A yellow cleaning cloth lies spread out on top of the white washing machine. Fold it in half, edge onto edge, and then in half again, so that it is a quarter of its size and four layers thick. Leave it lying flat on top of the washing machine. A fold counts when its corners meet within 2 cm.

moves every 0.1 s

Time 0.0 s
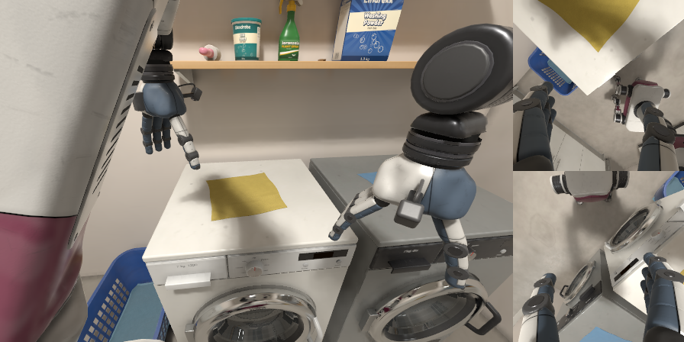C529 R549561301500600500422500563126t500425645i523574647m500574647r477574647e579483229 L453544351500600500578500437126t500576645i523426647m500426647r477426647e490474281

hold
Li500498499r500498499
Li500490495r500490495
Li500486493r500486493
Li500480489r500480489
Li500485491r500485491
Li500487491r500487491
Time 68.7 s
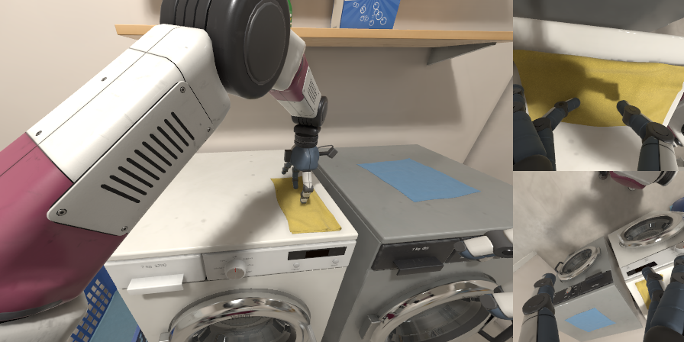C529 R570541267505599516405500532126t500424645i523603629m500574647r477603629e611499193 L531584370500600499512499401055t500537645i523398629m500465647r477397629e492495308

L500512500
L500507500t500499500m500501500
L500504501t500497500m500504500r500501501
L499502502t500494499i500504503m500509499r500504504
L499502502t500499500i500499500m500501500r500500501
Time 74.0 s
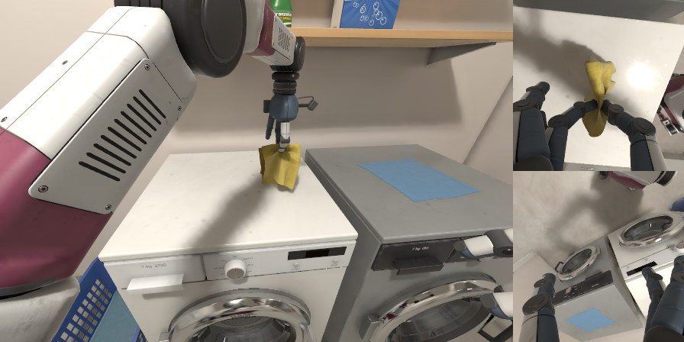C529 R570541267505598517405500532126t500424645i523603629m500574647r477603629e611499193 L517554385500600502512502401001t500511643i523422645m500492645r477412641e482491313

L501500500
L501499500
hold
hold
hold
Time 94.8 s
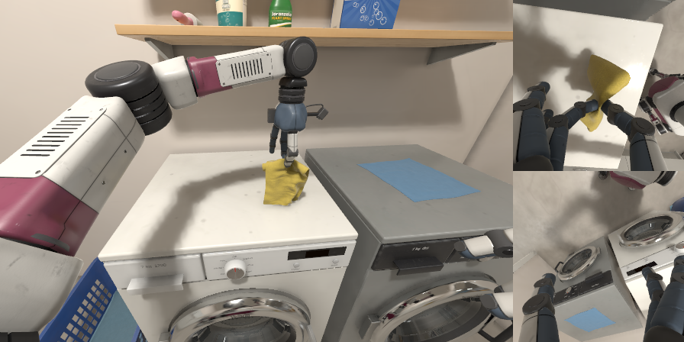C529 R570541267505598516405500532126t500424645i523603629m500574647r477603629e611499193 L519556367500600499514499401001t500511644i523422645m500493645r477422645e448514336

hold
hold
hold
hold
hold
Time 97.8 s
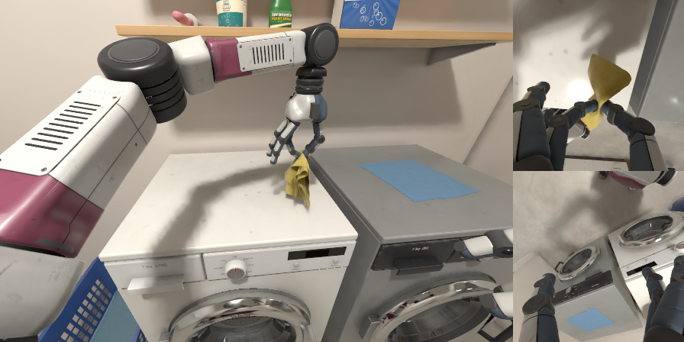C529 R570541267505598517405500532126t500424645i523603629m500574647r477603629e611499193 L528551366500600500599500514001t500511644i523422645m500493645r477422645e457507333

hold
hold
hold
hold
hold
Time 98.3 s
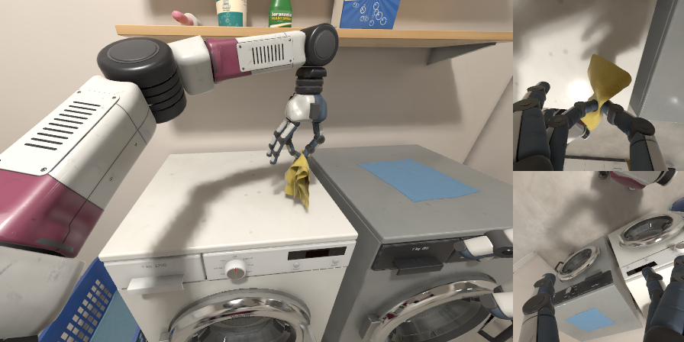C529 R570541267505598516405500532126t500424645i523603629m500574647r477603629e611499193 L528551366500600500599500514001t500511644i523422645m500493645r477422645e457507333

hold
hold
hold
hold
hold
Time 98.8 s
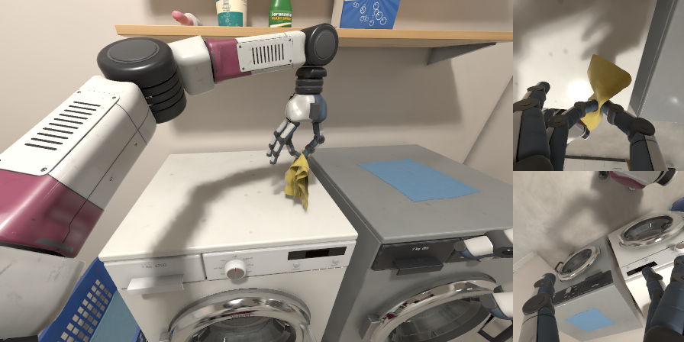C529 R570541267505598516405500532126t500424645i523603629m500574647r477603629e611499193 L528551366500600500599500513001t500511644i523422645m500493645r477422645e457507333

hold
hold
hold
hold
hold
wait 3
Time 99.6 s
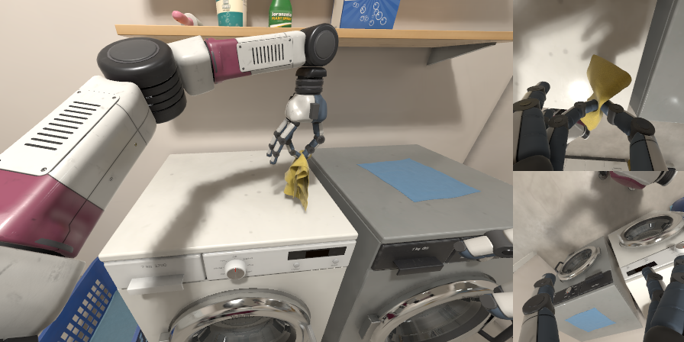C529 R570541267505598516405500532126t500424645i523603629m500574647r477603629e611499193 L528551366500600500599500513001t500511644i523422645m500493645r477422645e457507333

L491504499
L482508497
L472512497
L466514496500500499500
L461515495
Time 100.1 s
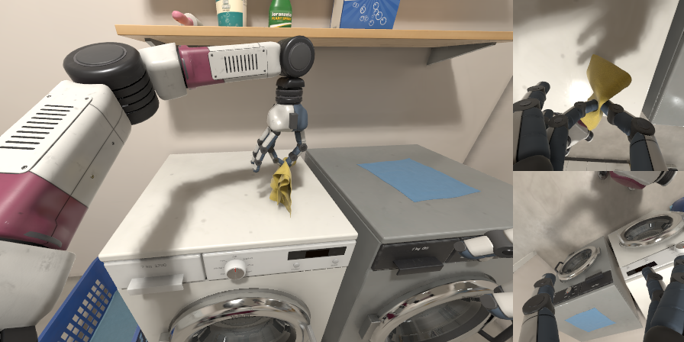C529 R570541267505598516405500532126t500424645i523603629m500574647r477603629e611499193 L515557365501600500599499513001t500511644i523422645m500493645r477422645e444508334

L459514494e455511501
L459512494500500499500e456513500
L460511494e457515498
L459510495e459515494
L459509495499500500500
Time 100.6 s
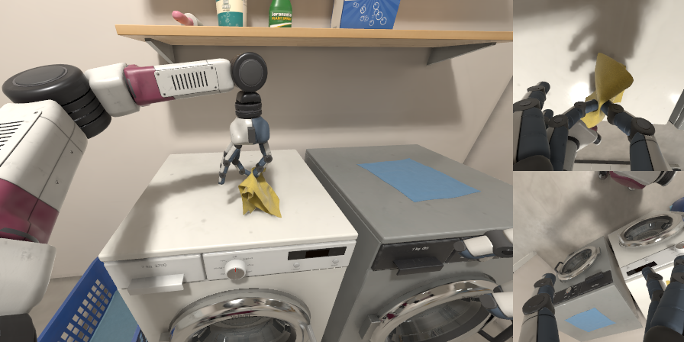C529 R570541267505598516405500532126t500424645i523603629m500574647r477603629e611499193 L494563362503600501599497513001t500511644i523422645m500493645r477422645e421515333

L459509494
L460510494500500499500e463522491
L462513495e465527492
L464516496e468527490
L467519496500500500500e472526488
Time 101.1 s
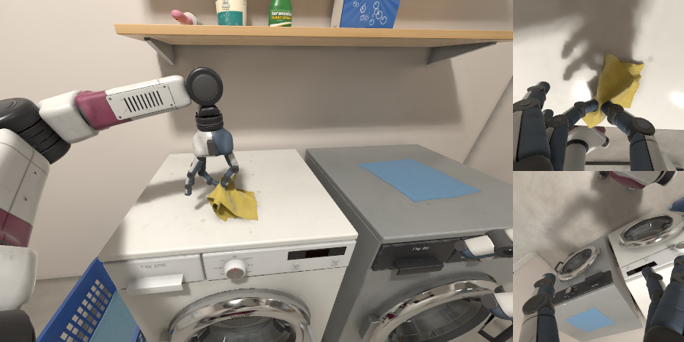C529 R570541267505598516405500532126t500424645i523603629m500574647r477603629e611499193 L473570358505600501599495513001t500511644i523422645m500493645r477422645e401527328

L469521495e475527487
L472523496499500499500
L474522497
L478519497
L482516497500500500500
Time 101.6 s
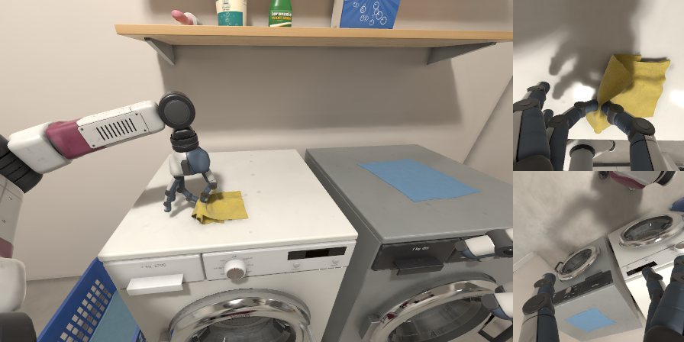C529 R570541267505598517405500532126t500424645i523603629m500574647r477603629e611499193 L460581356506600501599494513001t500511644i523422645m500493645r477422645e388539320

L487512498
L490508499500499499500
L495504500
hold
hold
hold
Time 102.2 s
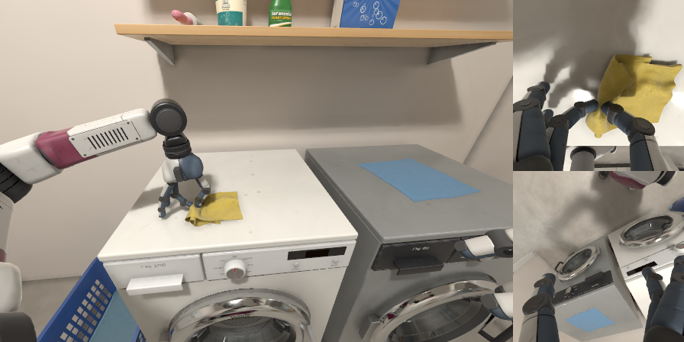C529 R570541267505598516405500532126t500424645i523603629m500574647r477603629e611499193 L456584356507600501599493514001t500511644i523422645m500493645r477422645e384543317

Lt500496498i500494497m500505498r500494497
Lt500502500i500484491m500497501r500486492
Lt500506501i500481489m500492502r500481489
Lt500506501i500484489m500491502
Li500489491r500489492
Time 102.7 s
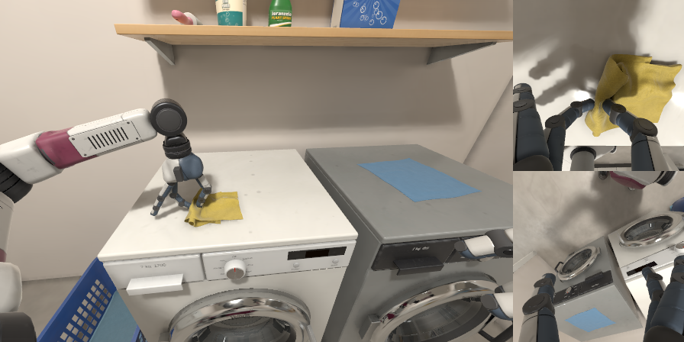C529 R570541267505598516405500532126t500424645i523603629m500574647r477603629e611499193 L456584356507600501599493514012t500516645i523403634m500486646r477403634e384543317

Li500495496m500497500r500493494
Li500497498m500499500
L500499500t500504500m500497500
L500492500t500509500i500496496m500491500
L500485500t500504500m500496500
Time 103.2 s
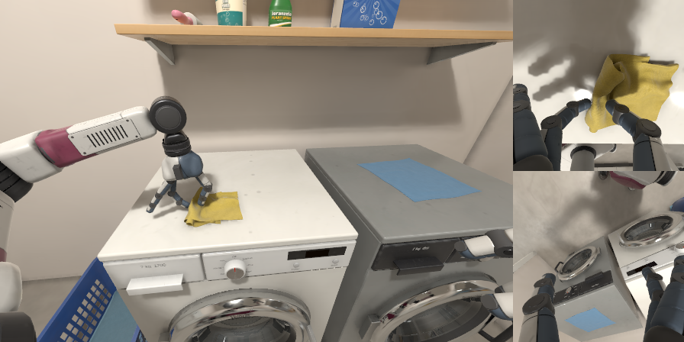C529 R570541267505598516405500532126t500424645i523603629m500574647r477603629e611499193 L456581356507600501599493514024t500522645i523399631m500480647r477398629e385542317

L500480500t500508500m500492500
L503479500t500503500m500497500
L517484502500500501500t500506500m500494500
L533491505500500503500e527480520
L542502506499500504500e535481524
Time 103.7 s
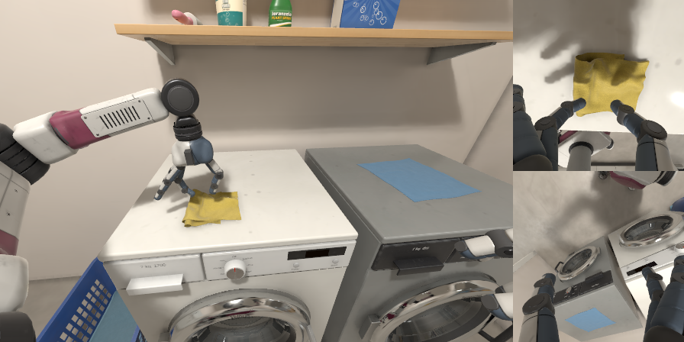C529 R570541267505598516405500532126t500424645i523603629m500574647r477603629e611499193 L465573357504600501599496514037t500528645i523397629m500473647r477398629e391536322

L542511506499500503500m500499500
L532518504500500502500
L522520503500500502500
L512515502
hold
